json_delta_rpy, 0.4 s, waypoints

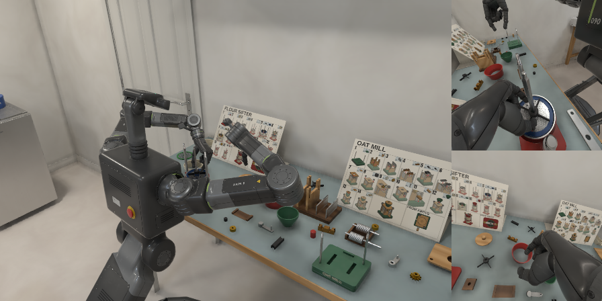R 417 -164 262, 9 33 -94, 97 -26 0, 18, tips 15 24 124, 15 70 126, 6 43 74, -10 40 66, -21 39 59. L 386 143 138, -45 -2 -89, -8 100 2, 24, tips 15 -20 125, 15 -74 126, 6 -44 74, -10 -40 66, -22 -39 60. Base. Camera -560 -1044 991, 61 64 -46, 70 -71 -6

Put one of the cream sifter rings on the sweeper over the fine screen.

{"right": {"position": {"x": 0.4, "y": -0.4, "z": -0.2}, "index": {"index_x": -0.1, "index_y": -1.0, "index_z": -0.9}, "middle": {"middle_x": -0.1, "middle_y": 0.2, "middle_z": 0.3}, "ring": {"ring_x": -0.1, "ring_y": 0.3, "ring_z": -0.8}, "little": {"little_x": 0.2, "little_y": 0.0, "little_z": -0.1}}, "left": {"position": {"x": 79.7, "y": 15.2, "z": 9.1}, "rotation": {"roll": -0.3, "pitch": -0.1, "yaw": 2.4}, "thumb": {"thumb_x": -0.1, "thumb_y": 0.2, "thumb_z": 0.0}, "index": {"index_x": -0.2, "index_y": 0.1, "index_z": 0.0}, "middle": {"middle_x": -0.1, "middle_y": -0.3, "middle_z": 0.1}, "ring": {"ring_x": 0.0, "ring_y": -0.4, "ring_z": 0.2}, "little": {"little_x": 0.1, "little_y": 0.0, "little_z": 0.1}}, "base": {"forward": -0.2, "left": 0.2, "turn_left": 0.0}}
